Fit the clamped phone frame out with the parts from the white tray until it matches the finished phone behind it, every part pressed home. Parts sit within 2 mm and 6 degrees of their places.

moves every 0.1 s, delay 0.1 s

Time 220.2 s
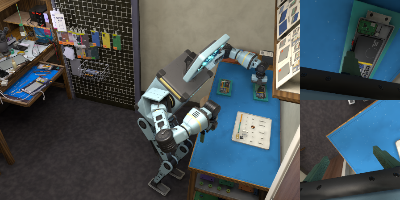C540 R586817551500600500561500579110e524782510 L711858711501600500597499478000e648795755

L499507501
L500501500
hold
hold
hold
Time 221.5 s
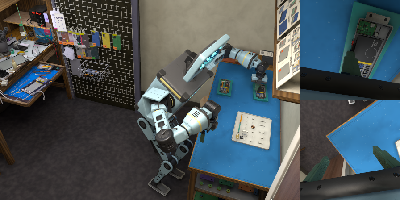C540 R586817551500600500561500579110e524782510 L711857712501600501597500478000e648795755

L501497505502500500500
L501498506
L501499506502500499500
L501499507
L501500506501500500500
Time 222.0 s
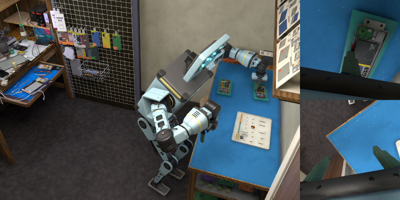C540 R586817551500600500561500579110e524782510 L712856714501600504597500477000e647795756

L501500506501500500500
L501500506
L501500506502500500500
L501500506
L501500506502500499500
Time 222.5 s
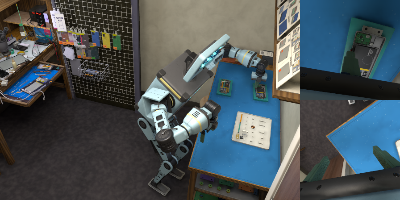C540 R586817551500600500561500579110e524782510 L712856718502600506597500477000e647794756

L501501506502500499500
L501501506502500499500
L502502505502500500500
L501503502
L501504500
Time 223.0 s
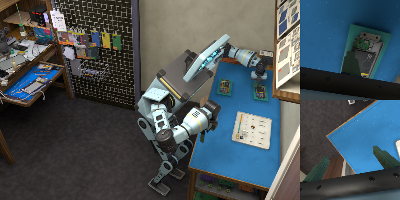C540 R586817551500600500561500579110e524782510 L713856721502599510597500477000e646794756

L500503500
L500502500
hold
L500502500
L500502500
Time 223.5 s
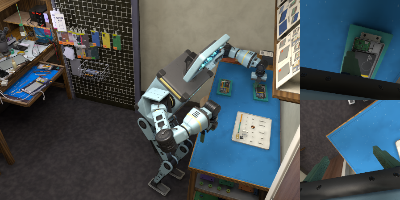C540 R586817551500600500561500579110e524782510 L713858721502599510597500477000e647794756

L500502500
L501502500
L501503500
L500503501
L500504501
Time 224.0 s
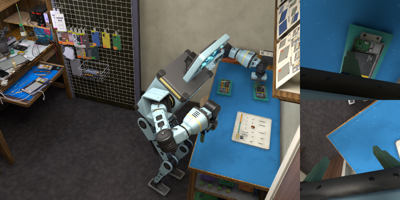C540 R586817551500600500561500579110e524782510 L713858721502599510597500477000e647794756

hold
L500505501
hold
hold
L500506501
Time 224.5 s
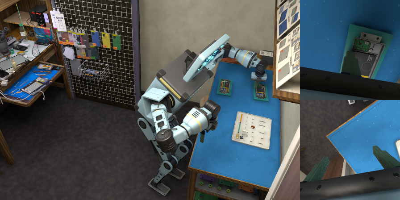C540 R586817551500600500561500579110e524782510 L713858721503599510597500477000e647794756

L500507501
L500508501
L500509501
hold
L499510501
L500511501
hold
L501501501500500500500
hold
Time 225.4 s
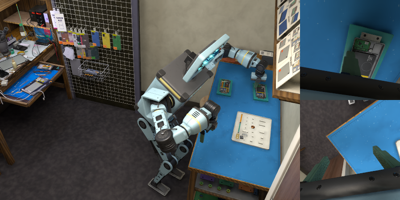C540 R586817550500600500561500579110e524782510 L713858721503599510597499478000e647794756

hold
hold
hold
hold
L499500500501500501500
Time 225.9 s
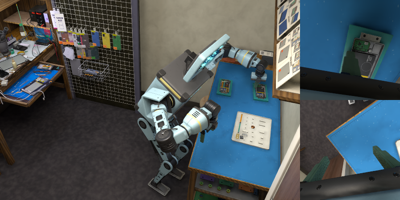C540 R586817551500600500561500579110e524782510 L713858721503599510597499478000e646794756

L499498500500500501514
L499496497498500501507
L500496495495500502507
L500498494494500502500
L499500495494500502500
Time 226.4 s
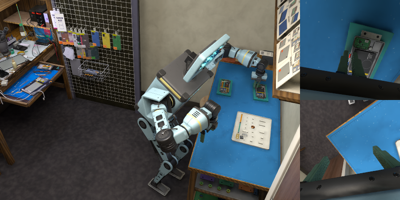C540 R586817551500600500561500579110e524782510 L713857720501600505597500478010e647794756

L499501497496500501500
L499502499
L500503500
L500502499
L500501499
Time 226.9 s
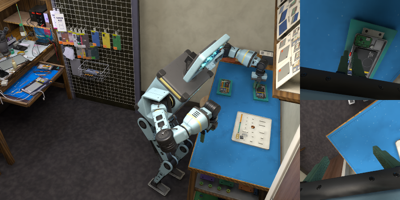C540 R586817551500600500561500579110e524782510 L713858719500600501597501478010e646794756

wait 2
L500501501
L501502501
hold
L501501499
L501501499
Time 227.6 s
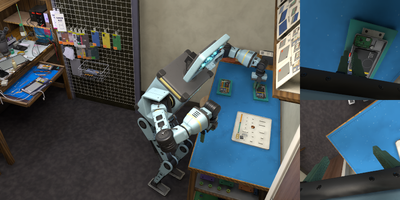C540 R586817551500600500561500579110e524782510 L713858719500600501597501478010e646794756

L501502500
hold
L500500500
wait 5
L499500500
L499500500500500500497
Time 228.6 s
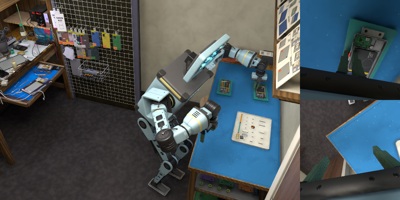C540 R586817551500600500561500579110e524782510 L713859718500600501597501478010e647794756

hold
hold
L500500501500500500497
hold
hold
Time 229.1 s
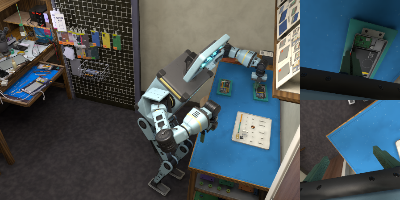C540 R586817551500600500561500579110e524782510 L713859719500600501597500478003e647794756

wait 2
L500500500500500501506
hold
L500498500500500500500
hold
L500497500
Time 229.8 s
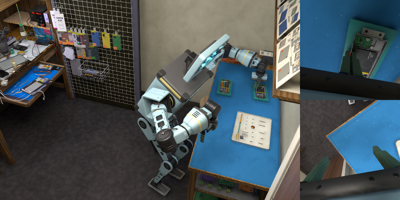C540 R586817551500600500561500579110e524782510 L713858719499600501597501478003e647794756

L500497500
L500496500
L500496500
L500497500
hold
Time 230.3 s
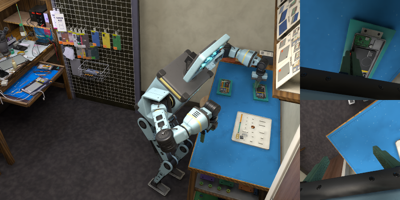C540 R586817551500600500561500579110e524782510 L713857719499600501597501478003e647794756

hold
L500497500
L499493499
L498488496
L497486491500499500500
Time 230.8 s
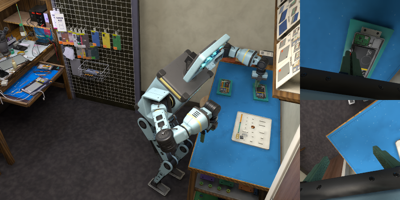C540 R586817551500600500561500579110e524782510 L713854718499600501597501478003e646794756

L495490481500494500500
L493497473500488500500
L491500468500484500500
L489501467500483500500
L488501466500483500500
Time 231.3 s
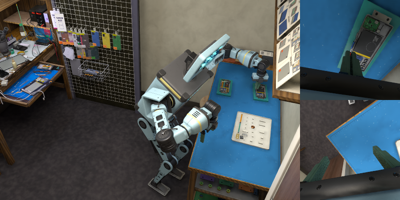C540 R586817551500600500561500579110e524782510 L709851706500600501600500496003e649795754

L487502466500483500500
L487501467500483500500
L488501467499483500500
L489501467499483500500
L489501467500483501500
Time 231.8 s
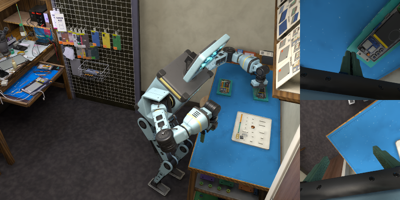C540 R586817551500600500561500579110e524782510 L703852688500600500596500528003e654800749

L488501466500483500500
L488502467500483500500
L487502467500483500500e513507481
L487502467500483500500
L488501466500483500500
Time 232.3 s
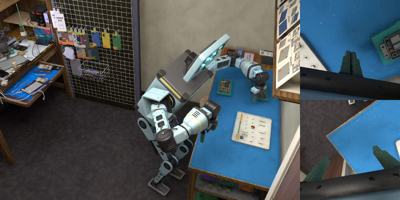C540 R586817551500600500561500579110e524782510 L696852670500600500583500556003e662805739

L489501465500483500500
L490500465500483500500
L489499466499483500500
L489499466499483500500
L489500467500483500500
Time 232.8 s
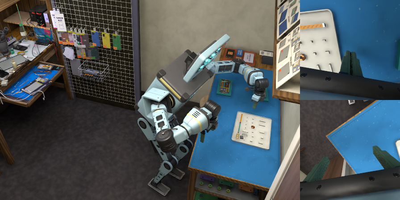C540 R586817551500600500561500579110e524782510 L691852651500600500561500579003e669810725

L490501467500483500500
L491502467500484500500
L491504467500488500500
L490507469500492499500
L492509475
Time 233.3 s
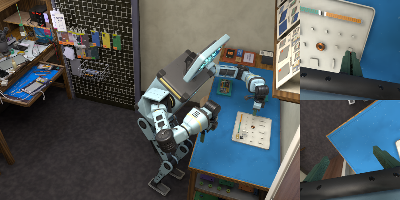C540 R586817551500600500561500579110e524782510 L685854633500600500537500593003e673815709

L494510481e501503484
L495509488
L497506493
L498506497
L500507499
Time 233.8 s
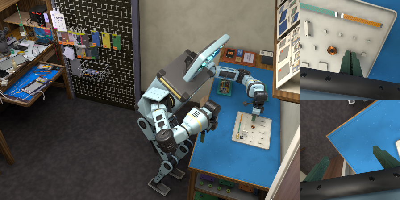C540 R586817551500600500561500579110e524782510 L683858625501600500535500593003e674817701

L500506500500499500500
L500504500
L500502500
hold
hold
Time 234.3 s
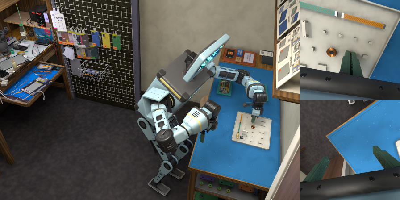C540 R586817551500600500561500579110e524782510 L683860625501600500535500594003e673819701

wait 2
L501501499
hold
L500502499
L500502500
hold
L500501500
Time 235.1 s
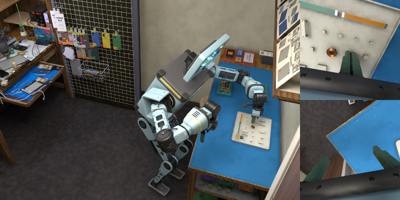C540 R586817551500600500561500579110e524782510 L683861625501600500535500594003e673819700

L500501500
hold
hold
L500501500
L500502500
hold
L500500500
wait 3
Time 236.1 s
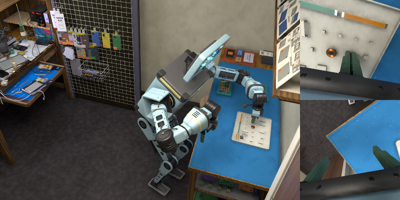C540 R586817551500600500561500579110e524782510 L683861625501600500535500594003e673819700

hold
hold
L500500500500500500514
L500500500500500500507
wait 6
L500498500
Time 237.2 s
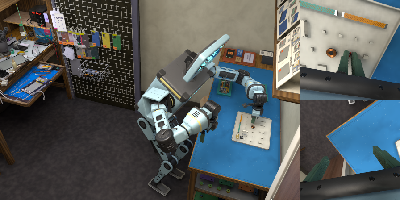C540 R586817551500600500561500579110e524782510 L683861625501600500535500594009e673819700

L500495500500499501505
L501493500501494503500
L501493500502489505500
L500495500502486506500
L500497500501485506500
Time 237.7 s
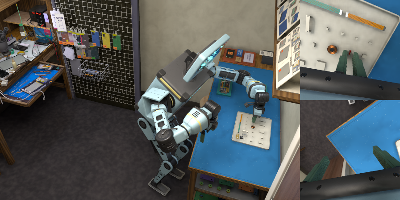C540 R586817551500600500561500579110e524782510 L683859625495600501524500597014e673818699

L500499501501485506500
L500499501501485506500
L500499500500485505500
L499499499500485505504
L500500500500485506500
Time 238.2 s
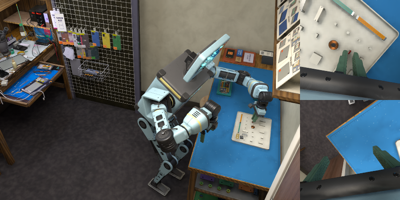C540 R586817551500600500561500579110e524782510 L683858625485599499496500600014e673819699

L500500500499485506500
L500500499498485506500
L500500499498485506500
L500500500499485505500
L500500501499485505500
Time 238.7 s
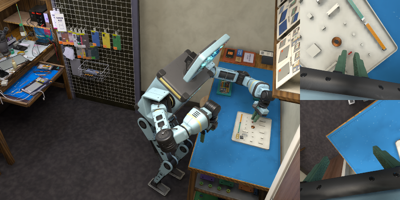C540 R586817551500600500561500579110e524782510 L683858625475596492468500595018e673821700

L501500501498486505500
L500501500497486505500e498500512
L499501500497485505500
L500499500497485505500
L500499500496485505500
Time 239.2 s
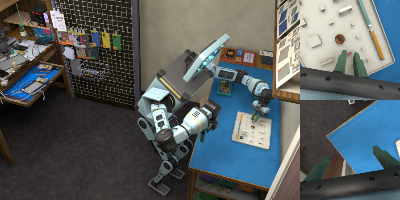C540 R586817551500600500561500579110e524782510 L683858625470593480443499582018e671822706

L500500500496485505500
L501500500496485504500
L501500500496485504500
L500501500495485504500
L499502500495486504500
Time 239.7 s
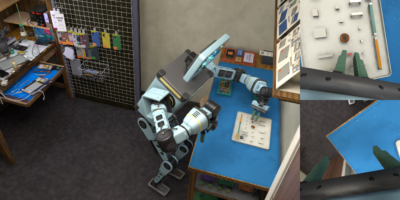C540 R586817551500600500561500579110e524782510 L683858625470589464423500563018e669823713

L500502501495485503500
L500501500495485503500
L500502500495485503500
L500502500495486502500
L500502501497492501500
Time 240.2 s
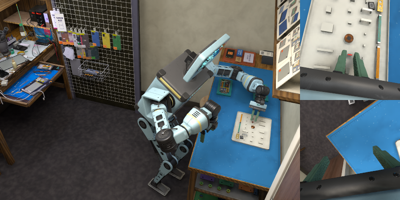C540 R586817551500600500561500579110e524782510 L683859625478583449408499540018e666825722

L500502500
hold
L499501500500500500500
hold
hold
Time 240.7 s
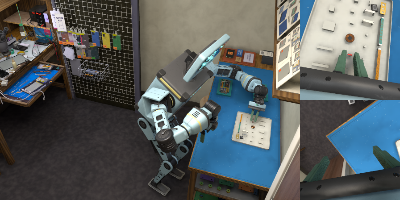C540 R586817551500600500561500579110e524782510 L683859625479582447406500535018e664825725

hold
L500501500500499500500
L500503500
L500504500
L500504500
L500504499
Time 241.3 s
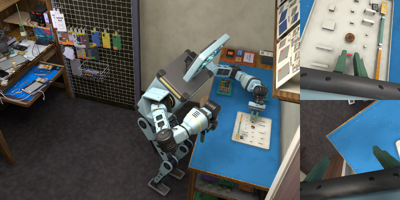C540 R586817551500600500561500579110e524782510 L683860625480582446406500534018e664825725

L500504499
hold
hold
hold
L499500500500500500497
